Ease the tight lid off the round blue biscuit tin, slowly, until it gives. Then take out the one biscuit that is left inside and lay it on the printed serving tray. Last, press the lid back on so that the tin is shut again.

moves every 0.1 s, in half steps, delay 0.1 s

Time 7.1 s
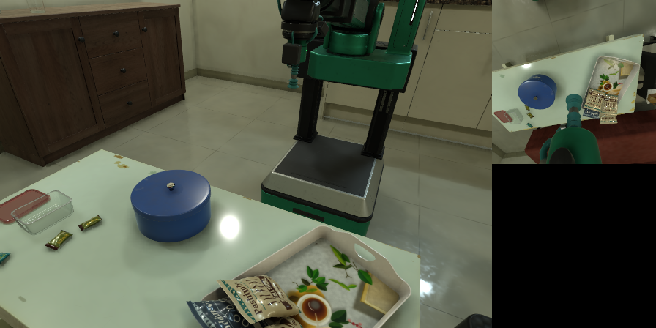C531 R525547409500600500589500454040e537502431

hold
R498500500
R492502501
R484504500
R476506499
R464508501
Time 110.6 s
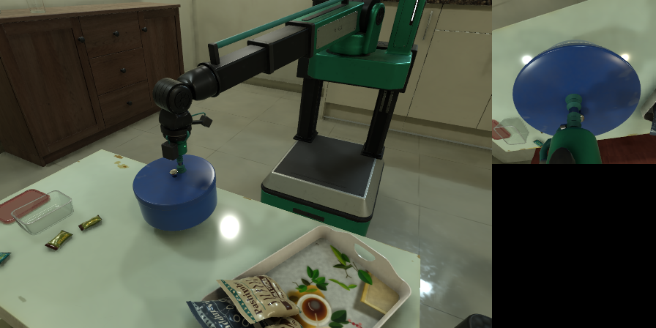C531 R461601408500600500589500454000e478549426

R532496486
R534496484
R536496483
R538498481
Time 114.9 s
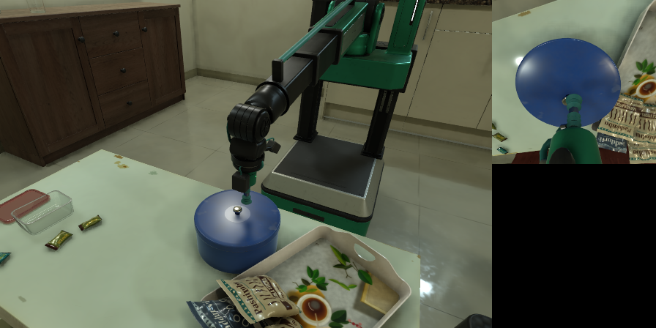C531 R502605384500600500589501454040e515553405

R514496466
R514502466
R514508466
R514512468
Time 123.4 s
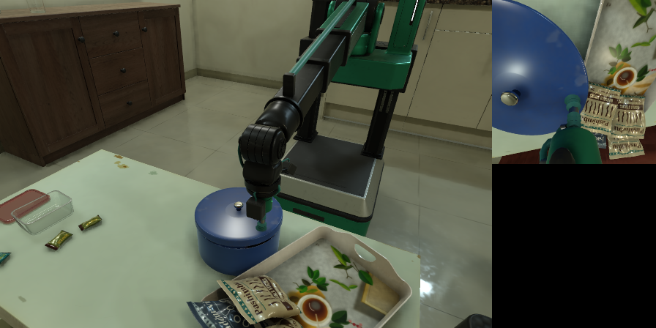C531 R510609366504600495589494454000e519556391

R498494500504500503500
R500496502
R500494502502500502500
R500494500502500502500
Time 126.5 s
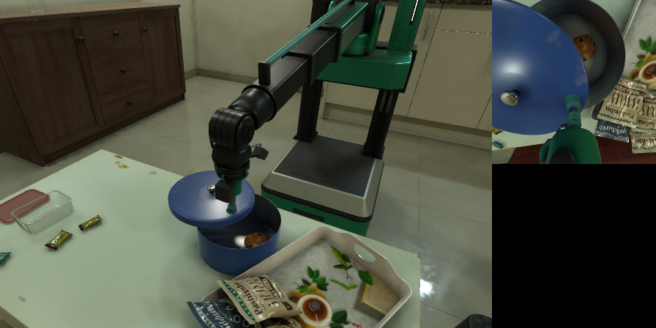C531 R493604375500600500589500454000e506552396

R453494524
R451496526
R449496527
R449498527
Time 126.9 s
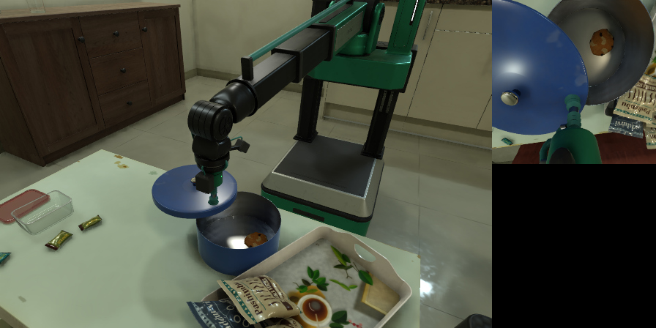C531 R483603381500600500589500454000e497551401

R449500527
R447502527
R449504527
R447510527
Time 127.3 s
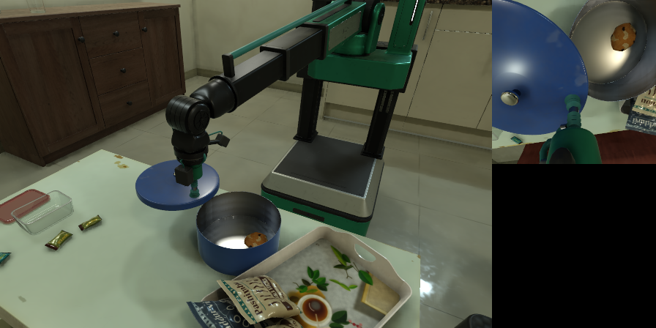C531 R471603386500600500589500454000e487551406

R451516524
R458528521
R468536518
R477542513
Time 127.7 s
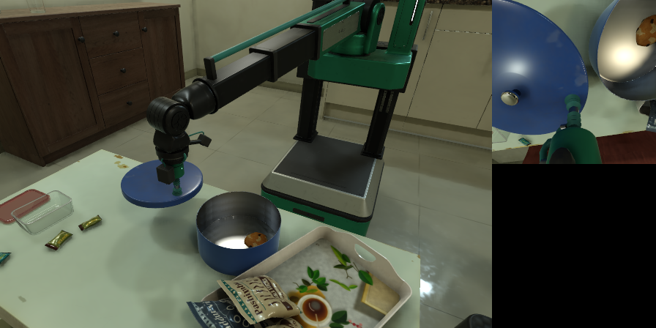C531 R461607392500600500589500454000e477554410

R485546508
R492548503
R496544501
R498542502
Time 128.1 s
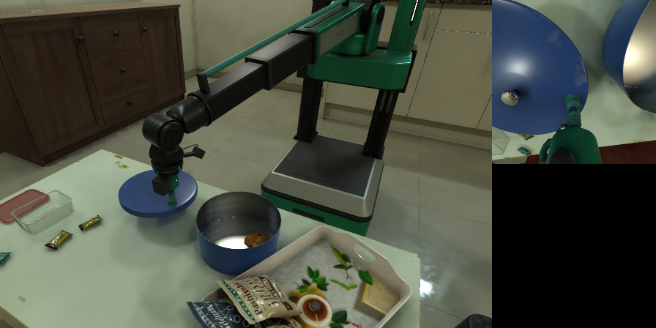C531 R457617394500600500589500454000e474563412

R500538502
R500534500
R500532500
R500526500
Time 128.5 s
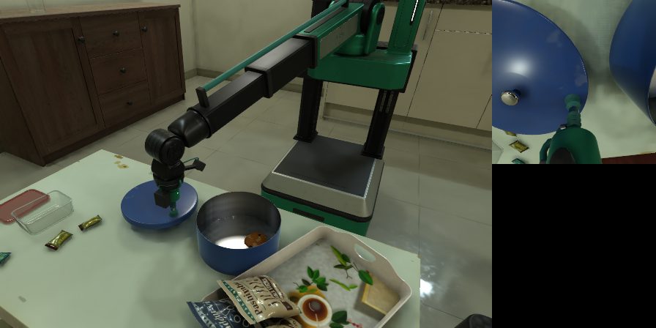C531 R457626394500600500589500454000e473571412

R500522498
R500518498
R500514500
R500508500
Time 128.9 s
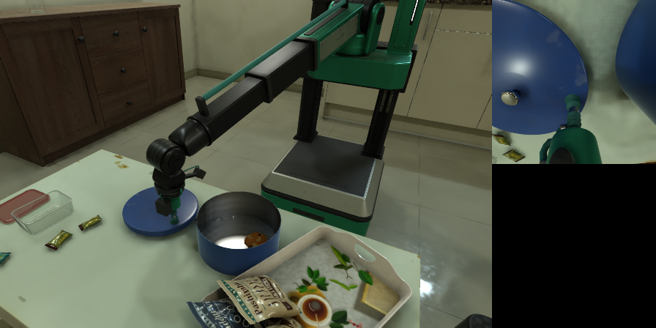C531 R457631394500600500589500454000e473576412

R500506500
hold
hold
R500504500500500500530
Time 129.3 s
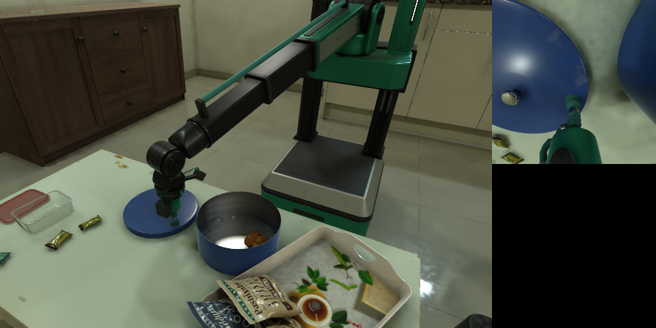C531 R457632394500600500589500454000e473577411

hold
hold
hold
hold
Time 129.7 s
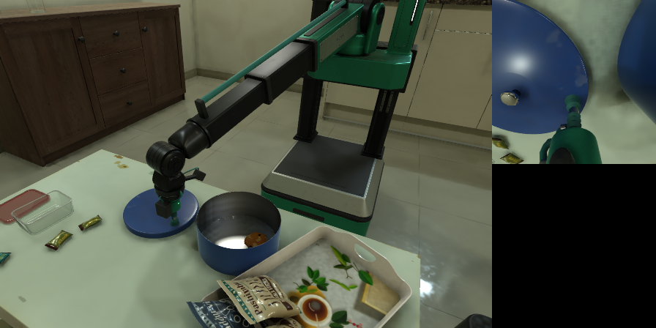C531 R457632394500600500589500454040e473577411

hold
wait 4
R500498500
R500496500
R500490500
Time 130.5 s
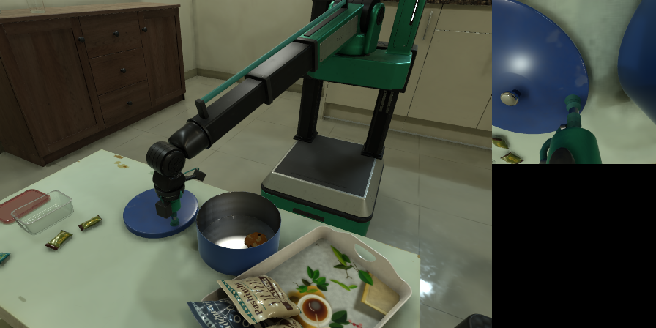C531 R457632394500600500589500454040e473577412

R502482500
R502474500
R500470500
R500462500
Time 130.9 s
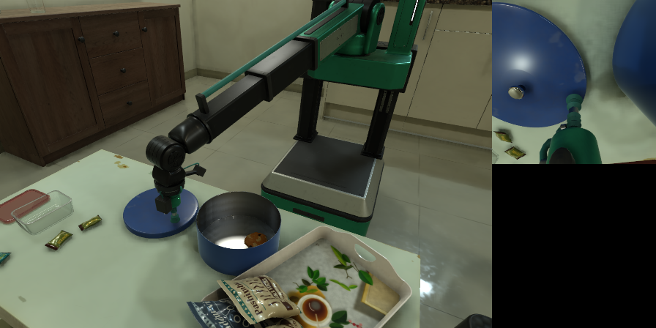C531 R457628394500600500589500454040e473574412

R502454500
R506448499
R508444499
R514440496
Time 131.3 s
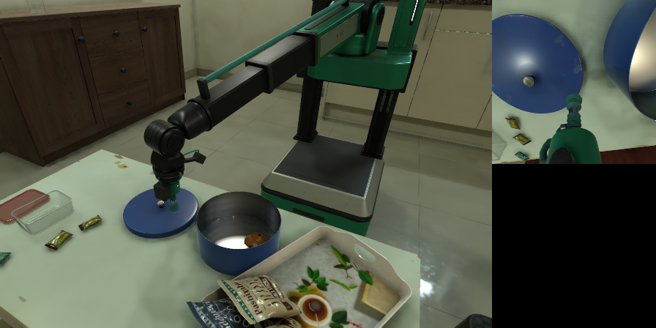C531 R458618394500600500589500454040e474565412

R521440493
R531442490
R541450489
R551460487
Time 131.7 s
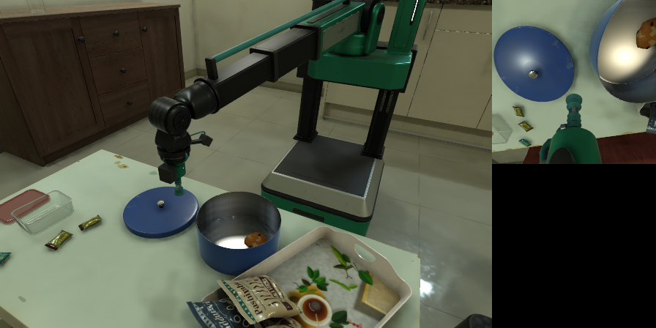C531 R463605392500600500589500454040e479554411

R558470484
R564482482
R564490482
R560496482
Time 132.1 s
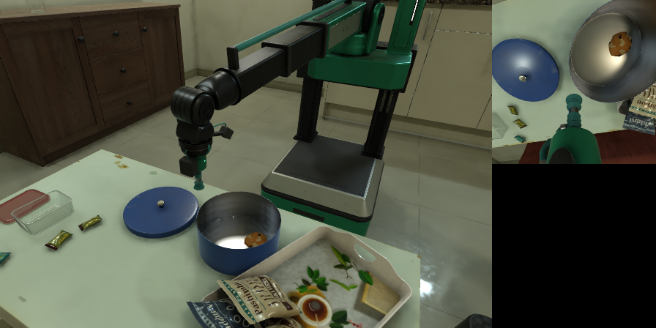C531 R476599389500600500589500454040e490547409

R558500482
R552506483
R549510486
R543512486
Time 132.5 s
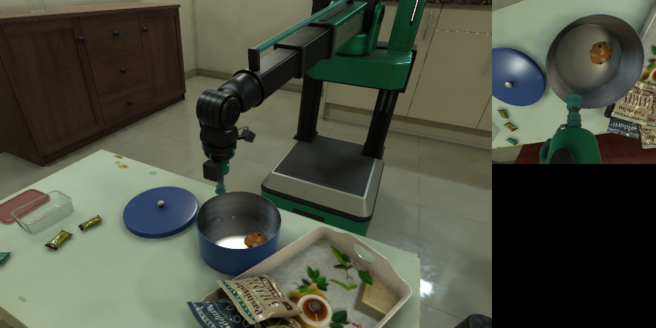C531 R489600385500600500589500454040e501547406

R537514489
R531516490
R521516493
R512514496
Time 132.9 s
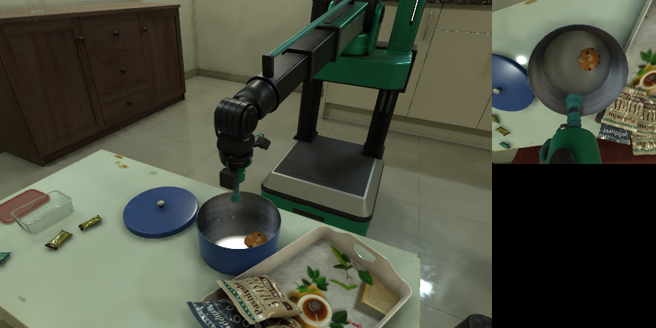C531 R496603383500600500589500454040e509550404

R506510499
R502506500
hold
hold
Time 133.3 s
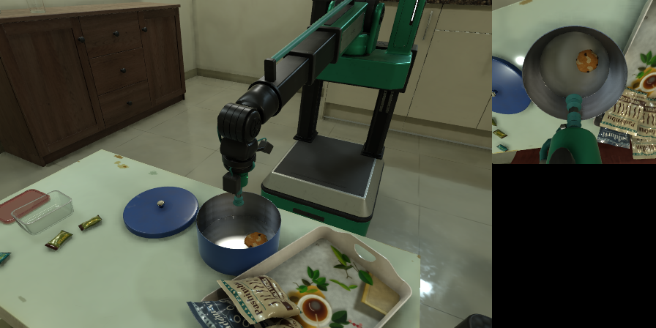C531 R497605382500600500589500454040e510552403

hold
R504502499
R508504499
R514508500
R518514500
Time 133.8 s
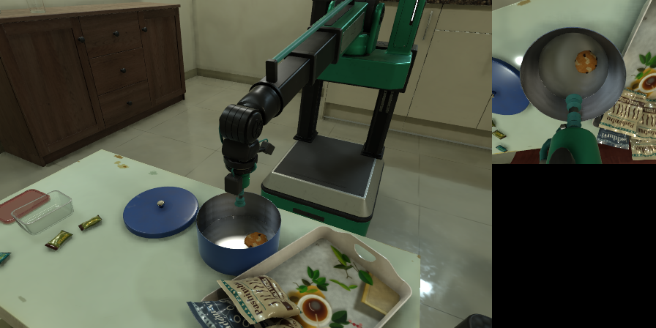C531 R499605382500600500589500454040e511553403

R522520501
R524526501
R524530501
R524534501
